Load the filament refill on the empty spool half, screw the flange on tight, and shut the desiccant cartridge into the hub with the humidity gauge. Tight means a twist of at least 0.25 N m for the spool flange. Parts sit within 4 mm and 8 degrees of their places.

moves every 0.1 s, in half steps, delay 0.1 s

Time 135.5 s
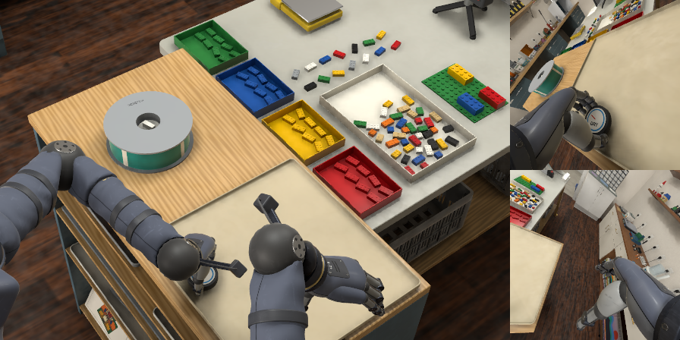C548 R531761416500600500595500530096t515488623i521606624m504606625r487607622l472604602e503739332 L477832478500600502482502402057t515489624i521416626m504417625r488418622l473417611e411782504

Li500501500m500499500r500505500l499492498
Lt500493500i500502500m500502500r500502500
Lt501485499i500505500m500504499
Lt501480498i500508499m500506499l500498499
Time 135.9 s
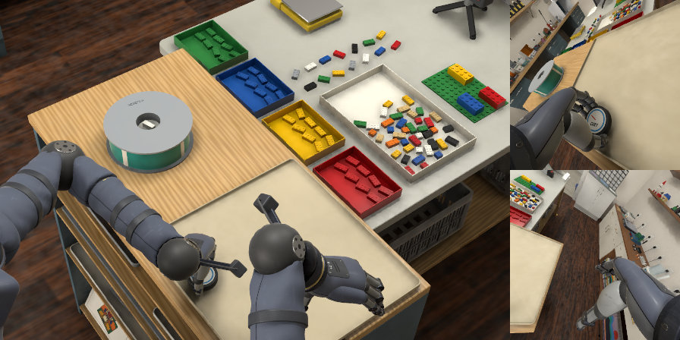C548 R531761416500600500595500530096t515488623i521606624m504606625r487607622l472604602e503739332 L477832478500600502482502402056t515488624i521417626m504417626r488422622l472411609e411782504

Lt501482498i500509499
Li500510499m500507499r500501500l500501500
L500496500l500502501
L500490500
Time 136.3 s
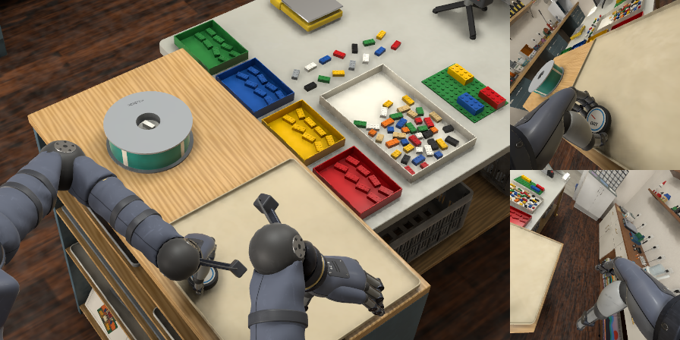C548 R531761416500600500595500530096t515488623i521606624m504606625r487607622l472604602e503739332 L477832478500600502482502402054t515486624i521417625m504417625r488422622l472411609e411782504

L498484501
L497480502m501507499l500499500
L498478501
L501478502
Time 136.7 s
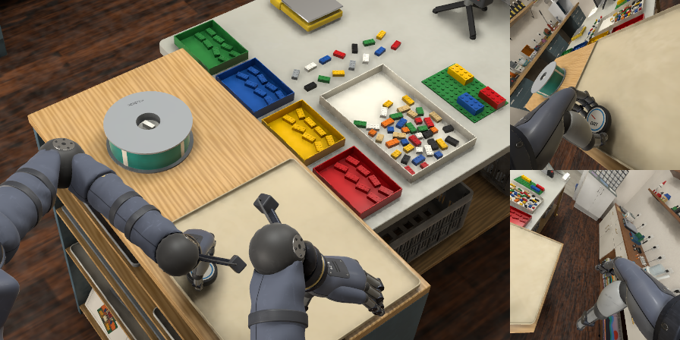C548 R531761416500600500595500530096t515488623i521606624m504606625r487607622l472604602e503739332 L477829479500600502482502402054t515486624i521417625m504417625r488423622l472412610e411781505

L502480499
L500486500
L500492500
hold
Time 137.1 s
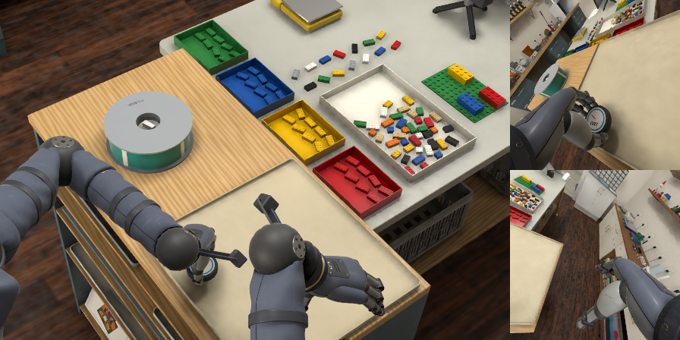C548 R531761416500600500595500530096t515488623i521606624m504606625r487607622l472604602e503739332 L477825479500600502482502402054t515486624i521417625m504417625r488423622l472412609e411780505

hold
hold
L498496504
L496488511500502500500
L491478522500504500500
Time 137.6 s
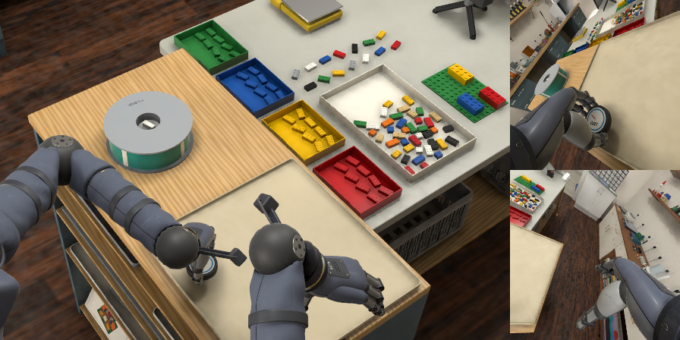C548 R531761416500600500595500530096t515488623i521606624m504606625r487607622l472604602e503739332 L477825480500600502482502402054t515486624i521417625m504417625r488423622l472412609e411780505

L489470531500504500500
L486464541498506501500
L483462551500508503500
L477468565501510502500
